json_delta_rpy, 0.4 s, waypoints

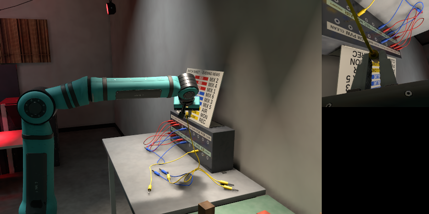R 690 205 323, 19 70 -69, -96 27 0, 13. Camera 390 -941 604, 15 97 -20, 99 -15 -1

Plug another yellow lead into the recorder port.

{"arm": {"position": {"x": -0.5, "y": -48.2, "z": 125.3}, "rotation": {"roll": -0.1, "pitch": -0.2, "yaw": -15.9}, "grip": 0.00}}
